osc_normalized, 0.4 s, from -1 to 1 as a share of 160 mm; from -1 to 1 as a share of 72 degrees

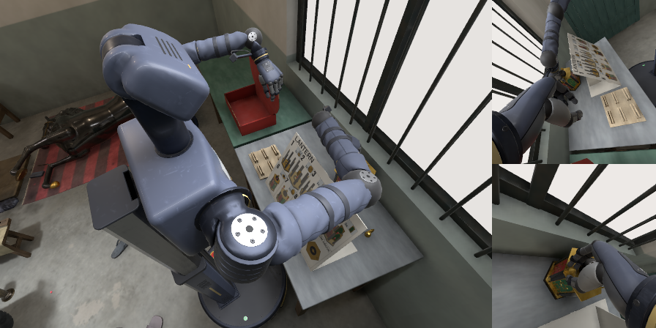R 606 -25 954, 0 -6 -100, 75 -66 4, 16, tips 14 30 124, 24 60 125, 6 61 126, -10 41 57, -22 41 52. L 471 296 1128, 0 -7 -100, -1 100 -7, 7, tips 16 -31 125, 16 -62 126, 7 -44 74, -10 -40 66, -21 -39 60. Base. Camera 52 -373 1733, 21 57 -79, 85 -51 -14

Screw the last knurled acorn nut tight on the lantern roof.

[0.004, -0.001, -0.003, 0.002, 0.025, 0.353, 0.50, 0.001, -0.028, 0.001, 0.002, 0.023, 0.002, 0.000, 0.030, -0.004, 0.000, 0.000, 0.000, 0.000, 0.000, 0.000, 0.000, 0.000, 0.000, 0.000, 0.000, 0.000, 0.87, 0.000, 0.000, 0.000, 0.000, 0.000, 0.000, 0.000, 0.000, 0.000, 0.000, 0.000, 0.000, 0.000, 0.000, 0.000, 0.000, 0.000, 0.000]
